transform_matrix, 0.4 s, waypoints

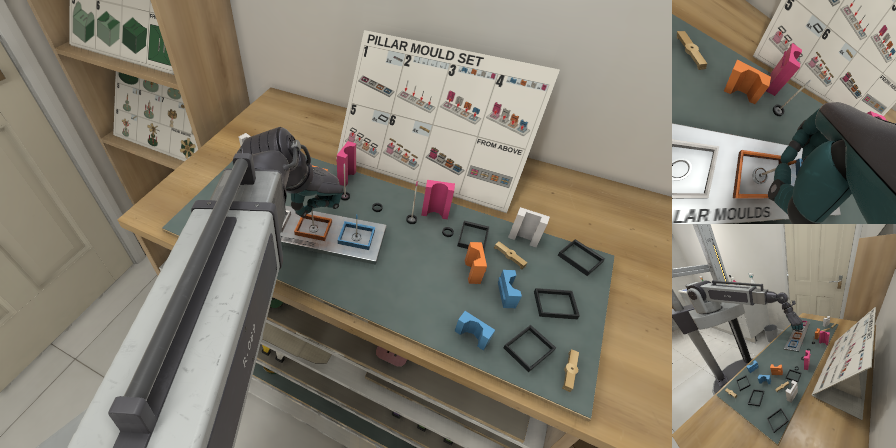R 549 369 76, -10 2 -99, 99 3 -10, 0, tips 18 39 104, 20 53 102, 6 33 77, -8 30 70, -17 31 62. Base. Camera 158 -107 710, 46 49 -74, 70 -71 -3
matrix: -0.026 0.994 -0.103 0.549 0.999 0.028 0.017 0.369 0.020 -0.103 -0.995 0.076; gripper: 0.000; thumb: 0.018 0.039 0.104; index: 0.020 0.053 0.102; middle: 0.006 0.033 0.077; ring: -0.008 0.030 0.070; little: -0.017 0.031 0.062
base: 0.000 0.000 0.000

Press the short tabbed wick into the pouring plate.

matrix: -0.026 0.994 -0.103 0.549 0.999 0.028 0.018 0.369 0.020 -0.102 -0.995 0.100; thumb: 0.018 0.041 0.103; index: 0.020 0.051 0.101; middle: 0.006 0.034 0.079; ring: -0.008 0.030 0.071; little: -0.016 0.031 0.064
